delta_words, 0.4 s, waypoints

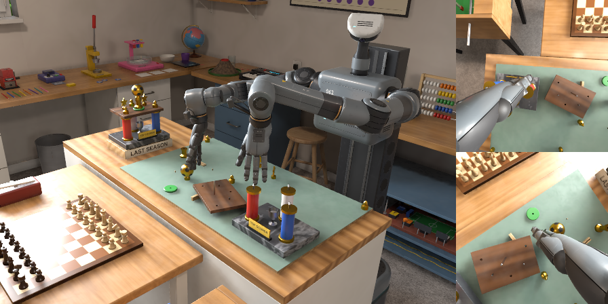R -51 649 1410, 64 66 -41, -56 75 35, 28, tips 59 103 74, 33 142 97, 6 153 101, -22 145 97. L 91 535 1228, 6 61 79, 4 -79 61, 28, tips 59 -103 74, 33 -142 97, 6 -153 102, -22 -144 97. Base. Camera 799, 1 40 91, 100 -2 0

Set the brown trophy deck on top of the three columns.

R left 1 up 2 away 1 tipnear 5 cw 15 tipright 6t500500500i500500500r500500500 L left 51 down 1 away 24 tipaway 9 ccw 15 tipleft 1 close 1t500500500i500500500m500500500r500500500 B500500500
